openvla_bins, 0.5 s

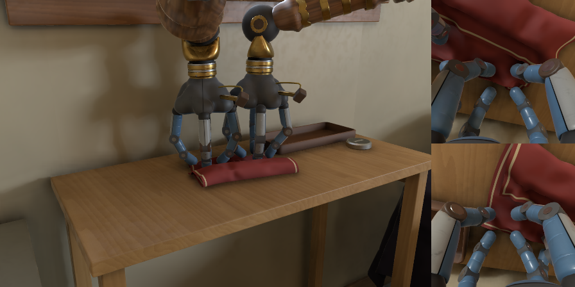R 94 17 897, -1 96 28, -100 -1 0, 42, tips 0 -30 178, 31 0 178, 0 31 179, -32 0 179. L -20 31 856, 4 95 31, 1 31 -95, 41, tips 0 30 179, 31 0 179, 0 -31 179, -31 0 178. Base. Camera 1059, -1 -96 -29

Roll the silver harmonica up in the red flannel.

128 130 124 126 127 132 29 128 134 128 122 128 128 128 121 128 136 128 128 132 129 125 130 129 125 41 128 131 128 121 128 128 128 134 128 134 128 128 128 128 128
